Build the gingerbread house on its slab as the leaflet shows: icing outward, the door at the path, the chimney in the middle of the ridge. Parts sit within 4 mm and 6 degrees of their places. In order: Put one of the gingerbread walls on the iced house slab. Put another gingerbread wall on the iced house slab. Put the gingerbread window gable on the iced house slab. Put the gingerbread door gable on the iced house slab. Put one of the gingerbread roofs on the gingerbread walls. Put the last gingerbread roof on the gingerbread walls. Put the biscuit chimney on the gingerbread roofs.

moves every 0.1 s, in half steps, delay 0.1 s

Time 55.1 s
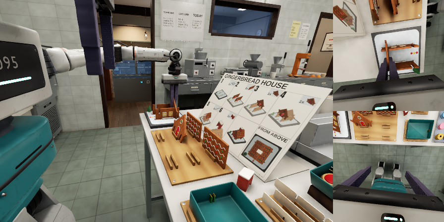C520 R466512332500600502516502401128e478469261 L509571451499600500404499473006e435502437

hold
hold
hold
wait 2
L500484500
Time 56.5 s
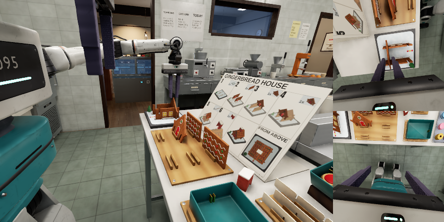C520 R466512332500600502516502401128e478469261 L509557451499600500404499473024e435497436

L502482477499500510500
L503490469498500512500
L502494465495500513500
L505502457495500513500
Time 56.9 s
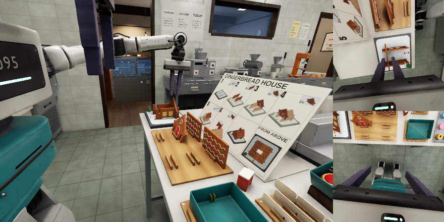C520 R466512332500600502516502401128e478469261 L509553446492600498404491473024e440495432

L507508451498502512500
L506510447498502512500
L507512445495500513500
L508516443495500513500
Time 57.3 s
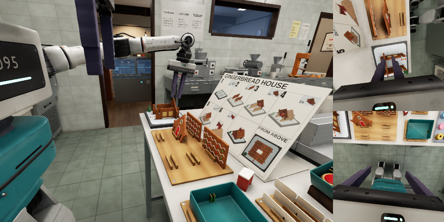C520 R466512332500600502516502401128e478469261 L510555435482598495405481474024e447495426

L508520443496500511500
L507522445496500511500
L504522446496500511500
L506524447498500512500
